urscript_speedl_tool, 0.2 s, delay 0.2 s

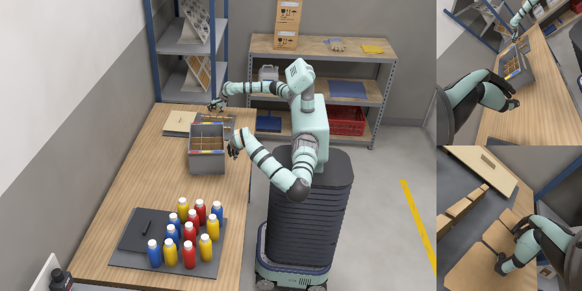R -33 1297 2099, 0 99 -11, -94 4 33, 33, tips 13 8 91, 13 70 92, 6 37 63. L 56 1025 1297, -4 100 5, 38 6 -92, 12, tips 12 -27 105, 17 -52 105, 4 -51 106. Base. Camera 1307, -1 60 80, 100 1 0

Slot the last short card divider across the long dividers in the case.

speedl(in_tool([0.000, -0.010, 0.007, 0.00, 0.00, 0.00]), a=5) # right
rq_move(151) # right
set_thumb([0.000, 0.000, 0.000]) # right
set_index([0.000, 0.000, 0.000]) # right
set_middle([0.000, 0.000, 0.000]) # right
speedl(in_tool([0.000, 0.000, 0.000, 0.00, 0.00, 0.00]), a=5) # left
rq_move(218) # left
set_thumb([0.000, 0.000, 0.000]) # left
set_index([0.000, 0.000, 0.000]) # left
set_middle([0.000, 0.000, 0.000]) # left
set_base([0.000, 0.000, 0.00])
